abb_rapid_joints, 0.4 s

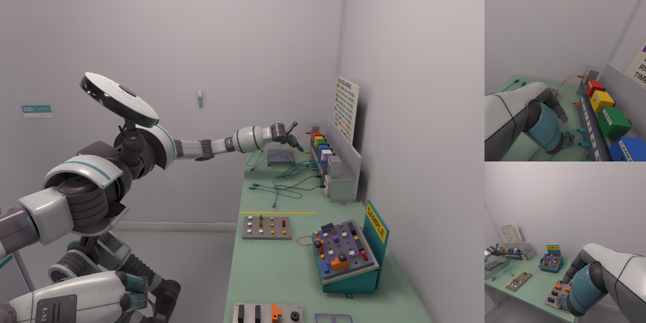R joints 119 117 -68 110 149 -73 -5, 397 -534 407, -6 70 -71, 97 21 13, 13, tips 22 34 153, 23 81 155, 8 54 93. L joints 51 65 -6 91 17 -83 124, 740 812 158, 67 20 -72, 32 -95 3, 12, tips 21 -35 153, 23 -81 155, 9 -54 93. Torso joints 391. Base. Camera 653 -847 786, -15 91 -40, 99 14 -4
T_ROB_R: MoveAbsJ [118.5,117.5,-68.5,110.3,148.5,-73.0,-4.5], vmax, fine, tool0;
T_ROB_R: g_MoveTo 13.0;
T_ROB_R: Set_thumb [21.6,34.5,153.3];
T_ROB_R: Set_index [23.3,81.4,154.7];
T_ROB_R: Set_middle [8.5,54.3,92.9];
T_ROB_L: MoveAbsJ [51.5,65.4,-5.7,91.1,17.3,-83.4,123.8], vmax, fine, tool0;
T_ROB_L: g_MoveTo 12.2;
T_ROB_L: Set_thumb [21.5,-35.2,153.3];
T_ROB_L: Set_index [23.2,-81.4,155.1];
T_ROB_L: Set_middle [8.7,-54.2,93.1];
Set_torso [391.5];
Set_base [0.0,0.0,0.0];

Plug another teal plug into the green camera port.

T_ROB_R: MoveAbsJ [118.5,117.5,-68.3,110.3,148.5,-73.1,-4.5], vmax, fine, tool0;
T_ROB_R: g_MoveTo 13.1;
T_ROB_R: Set_thumb [21.7,34.4,153.3];
T_ROB_R: Set_index [23.2,81.5,154.7];
T_ROB_R: Set_middle [8.4,54.4,92.8];
T_ROB_L: MoveAbsJ [52.5,59.6,-9.2,94.5,7.5,-99.8,140.0], vmax, fine, tool0;
T_ROB_L: g_MoveTo 12.3;
T_ROB_L: Set_thumb [21.4,-35.5,153.3];
T_ROB_L: Set_index [23.3,-81.0,155.2];
Set_base [0.1,0.0,0.0];
